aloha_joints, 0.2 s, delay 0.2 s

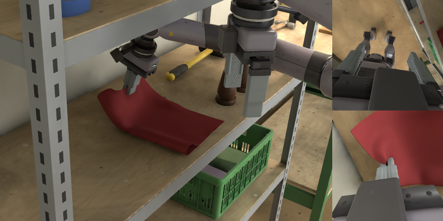R joints 83 64 -67 64 -111 89 -50, 522 -584 1018, 22 -20 -96, -69 66 -30, 4. L joints 142 -14 -116 46 -29 103 -125, 400 -57 1263, 0 0 -100, 0 -100 0, 94. Torso joints 389. Camera 664 623 1621, -18 -86 -48, -98 17 5
[2.484, -0.241, -2.019, 0.797, -0.502, 1.798, -2.190, 1.00, 1.441, 1.120, -1.178, 1.110, -1.939, 1.559, -0.869, 0.04, 0.389]

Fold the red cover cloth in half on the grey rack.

[2.484, -0.242, -2.019, 0.797, -0.502, 1.798, -2.190, 1.00, 1.357, 1.384, -1.165, 1.699, -1.973, 1.529, -0.551, 0.00, 0.389]
